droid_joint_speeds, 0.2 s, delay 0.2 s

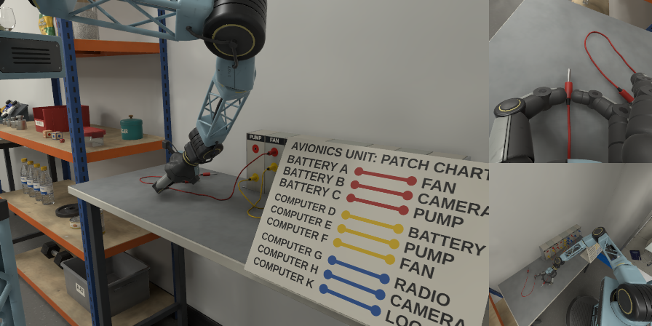R joints 71 96 48 103 -31 19 -17, 633 -60 27, 32 70 -64, 95 -26 18, 6, tips 0 -18 159, 30 106 171, 0 11 160, -30 105 171. Torso joints 792. Base. Camera -469 -713 412, 92 31 -24, 32 -95 -1

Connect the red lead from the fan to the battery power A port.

[0.01, -0.01, 0.00, 0.01, 0.00, 0.00, 0.00, 1.00, 0.000, 0.000, 0.000, 0.000, 0.000, 0.000, 0.000, 0.000, 0.000, 0.000, -0.013, 0.007, 0.000, 0.000, 0.000, 0.00]
